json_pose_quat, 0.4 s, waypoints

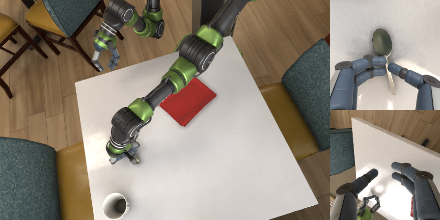R 573 -206 95, 46 0 -89, -83 34 -44, 26, tips 0 -23 146, 12 21 147, -12 21 147. L 834 43 6, 0 1 -100, 93 -36 0, 2, tips 0 13 129, 12 -6 129, -12 -5 131. Camera 886 342 879, -29 -27 -92, -48 87 -10
{"right": {"position": [0.573, -0.206, 0.095], "rotation": [0.195, -0.558, 0.795, -0.138], "gripper": 0.026, "thumb": [0.000, -0.023, 0.146], "index": [0.012, 0.021, 0.147], "middle": [-0.012, 0.021, 0.147]}, "left": {"position": [0.834, 0.043, 0.006], "rotation": [0.002, -0.824, -0.567, -0.002], "gripper": 0.002, "thumb": [0.000, 0.013, 0.129], "index": [0.012, -0.006, 0.129], "middle": [-0.012, -0.005, 0.131]}}

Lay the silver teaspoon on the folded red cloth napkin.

{"right": {"position": [0.573, -0.206, 0.096], "thumb": [0.000, -0.022, 0.146], "index": [0.012, 0.022, 0.147]}, "left": {"position": [0.833, 0.043, 0.025], "rotation": [-0.002, -0.828, -0.560, -0.002], "gripper": 0.000, "thumb": [0.000, 0.011, 0.128], "middle": [-0.012, -0.001, 0.129]}}
